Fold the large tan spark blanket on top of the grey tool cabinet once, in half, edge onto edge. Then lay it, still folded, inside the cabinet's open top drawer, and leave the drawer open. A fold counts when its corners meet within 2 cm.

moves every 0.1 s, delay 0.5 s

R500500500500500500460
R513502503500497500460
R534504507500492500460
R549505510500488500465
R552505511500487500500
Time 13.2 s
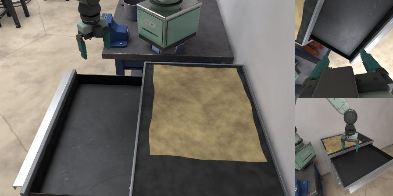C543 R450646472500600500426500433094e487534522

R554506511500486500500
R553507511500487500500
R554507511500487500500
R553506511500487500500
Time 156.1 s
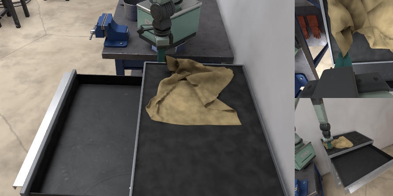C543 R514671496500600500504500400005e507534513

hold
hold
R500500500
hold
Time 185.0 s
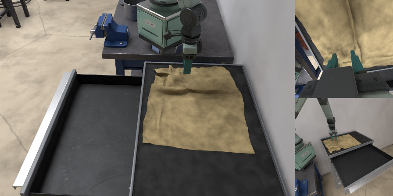C543 R541666473500600500494500400040e512538507

hold
hold
hold
R496496483500508500540
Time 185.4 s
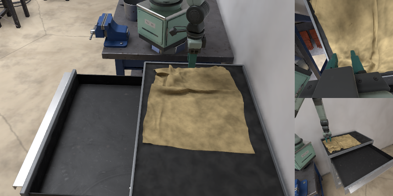C543 R547671489500600500495500400040e525536509

R492492467500516500500
R489490458500519500500e470507492
R489490458500519500500e475508492
R489490457500520500500e481509492
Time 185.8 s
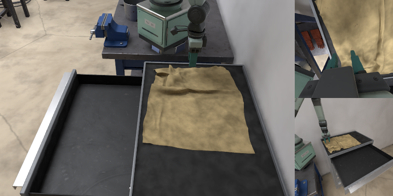C543 R548672491500600500495500400040e527536509

R490491457500520499500e488509492
R490495458500520500500e492511490
R489498458500520500500e495513488
R490501460499520500500e497515486
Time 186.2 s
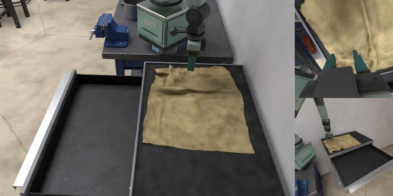C543 R546670483500600500481500402052e520537507

R489502460499519500500e498516486
R489504461499519500500
R489506460499520500500
R490507461499520499500
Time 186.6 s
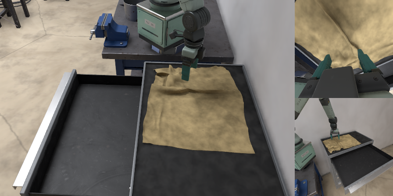C543 R541666463500600500451500413080e514541503

R490506461499520499500
R489506461499520500500
R490506461499519500500
R490507461499519500500
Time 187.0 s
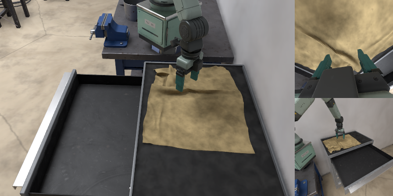C543 R537666446500600500429500429080e513548497

R488507460499520500500
R489507461499519500500
R490507461499519500500
R491508461499520500500
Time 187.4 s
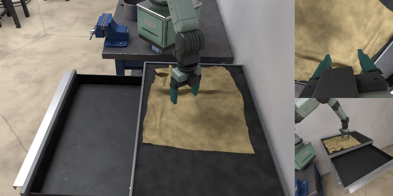C543 R533669430501600499412500453080e513558491

R491511463498519500500
R494519471497512500500
R496527479496506500500
R499526488496502500500
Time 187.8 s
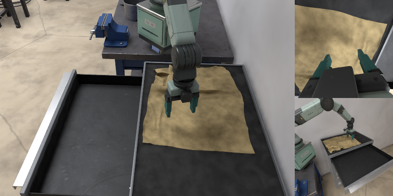C543 R529671416500600498403500476080e515570484

R499519494
R499510496498499500500
R500505494497500500500
R501502486493500500500
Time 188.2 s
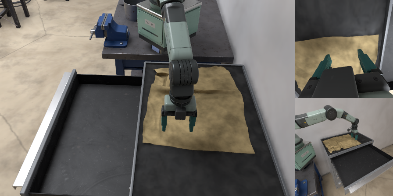C543 R525677400500600497400500503080e518590478

R501501478489500499500
R501501472486499499500
R502501471486500499500
R502500474487500500500
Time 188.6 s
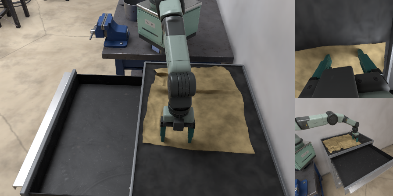C543 R524685396500600493400500505080e519598477

R501497478490500500500
R501490487494499499500
R501481498
R500469508502500500500
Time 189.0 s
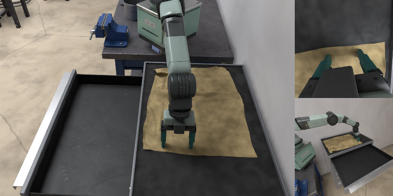C543 R525684388500598480400501505080e519599477

R499464518505499500500
R497470532506493501500e485446511
R495482546507487502500
R495491555507484503500
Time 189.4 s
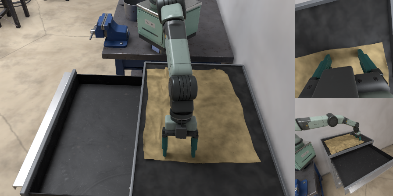C543 R526683380501594467400502504080e520602477

R494494558507483503500
R493495558507483502500
R493495556508484502500
R494494557508484502500
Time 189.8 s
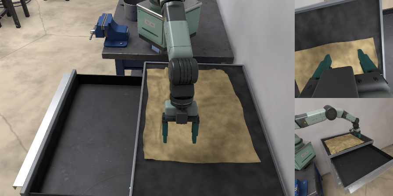C543 R525670387501596471400502501080e517584480

R494494558508484503500
R494495556507484503500
R494496557508484503500
R493498556508484502500
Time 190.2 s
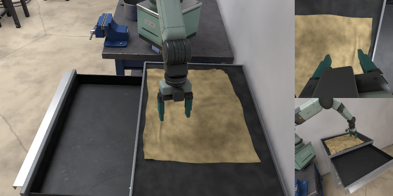C543 R523667407503598479402498480080e510563488

R494500556507485502500
R494503554504489502500e494482519
R495506552502493501500e496484518
R495509550501496500500
